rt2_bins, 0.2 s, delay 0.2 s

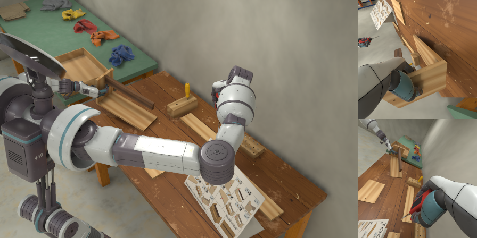R 623 -479 433, -1 -1 -100, 64 77 -1, 35, tips 20 30 153, 29 86 155, 5 86 154. L 743 358 173, 97 1 -25, 4 98 20, 8, tips 24 -48 153, 34 -76 154, 6 -77 154. Base. Camera -608 -969 1500, 65 38 -66, 49 -87 -1

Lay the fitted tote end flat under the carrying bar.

0 128 128 128 128 128 128 211 128 128 128 128 128 128 128 128 128 127 118 142 139 127 128 255 128 128 128 128 128 128 128 128 128 128 128 128
